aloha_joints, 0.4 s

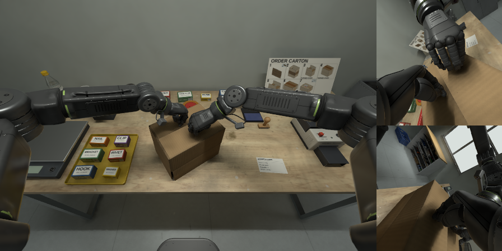R joints 88 39 -101 97 125 -44 -80, 486 -30 1090, 22 22 -95, -41 90 11, 0, tips 11 43 102, 18 38 104, 3 42 105, -10 42 102, -23 44 92. L joints 91 36 -104 99 84 -37 6, 535 29 1086, 3 -4 -100, -51 86 -5, 0, tips 12 -43 101, 17 -31 101, 6 -43 104, -11 -42 102, -24 -74 92. Torso joints 870. Base. Head 0 49. Camera 130 0 1537, 66 0 -75, 0 -100 0
[1.585, 0.622, -1.815, 1.724, 1.469, -0.638, 0.110, 0.00, 0.012, -0.043, 0.101, 0.017, -0.031, 0.101, 0.006, -0.043, 0.104, -0.011, -0.042, 0.102, -0.024, -0.074, 0.092, 1.537, 0.678, -1.771, 1.701, 2.179, -0.776, -1.393, 0.00, 0.011, 0.043, 0.102, 0.018, 0.038, 0.104, 0.003, 0.042, 0.105, -0.010, 0.042, 0.102, -0.023, 0.044, 0.092, 0.870, 0.000, 0.000, 0.000, 0.000, 0.849]

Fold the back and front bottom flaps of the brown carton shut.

[1.596, 0.627, -1.805, 1.721, 1.494, -0.653, 0.092, 0.00, 0.016, -0.064, 0.089, 0.016, -0.026, 0.098, 0.004, -0.034, 0.101, -0.011, -0.042, 0.102, -0.023, -0.075, 0.092, 1.545, 0.685, -1.772, 1.715, 2.175, -0.778, -1.382, 0.00, 0.017, 0.066, 0.087, 0.016, 0.025, 0.097, 0.004, 0.033, 0.100, -0.010, 0.043, 0.102, -0.023, 0.044, 0.092, 0.869, 0.000, 0.000, 0.000, -0.002, 0.849]
